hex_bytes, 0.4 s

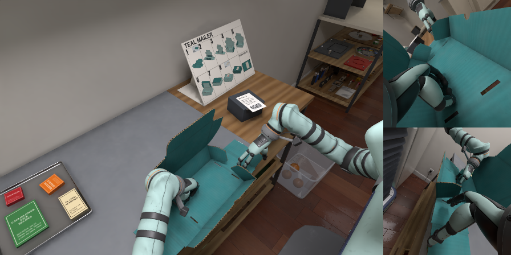R 218 685 547, 0 100 0, -91 0 -42, 81, tips 13 -10 103, 18 87 105, 3 90 105. L -9 727 430, 0 100 -1, -63 -1 -78, 2, tips 15 -28 88, 15 -50 89, 6 -37 60. Base. Camera 1575, 0 68 73, 100 0 0

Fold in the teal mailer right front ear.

8FC90F7A5834810A40000800800800800800800800800800800800800800800800F19800800800800800800800800800800800800
